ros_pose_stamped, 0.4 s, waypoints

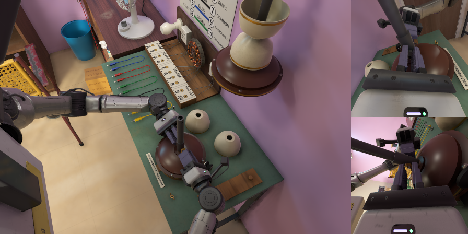R 481 60 110, 0 100 -8, 56 -7 -83, 16. L 481 131 108, 0 -100 -1, -85 0 -53, 12. Base. Camera 308 -250 866, 23 52 -83, 90 -43 -2
right_pose: {position: {x: 0.4813, y: 0.0602, z: 0.1101}, orientation: {x: -0.703, y: -0.216, z: -0.198, w: 0.648}}
right_gripper: {position: 0.0156}
left_pose: {position: {x: 0.4809, y: 0.1313, z: 0.1076}, orientation: {x: 0.346, y: -0.620, z: 0.615, w: 0.343}}
left_gripper: {position: 0.0117}
base: {forward: 0.0000, left: 0.0000, turn_left: 0.000}

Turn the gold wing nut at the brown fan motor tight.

right_pose: {position: {x: 0.4819, y: 0.0710, z: 0.1101}, orientation: {x: -0.727, y: -0.100, z: -0.092, w: 0.673}}
left_pose: {position: {x: 0.4807, y: 0.1317, z: 0.1072}, orientation: {x: 0.346, y: -0.619, z: 0.616, w: 0.343}}
left_gripper: {position: 0.0000}
base: {forward: -0.0005, left: 0.0000, turn_left: 0.000}
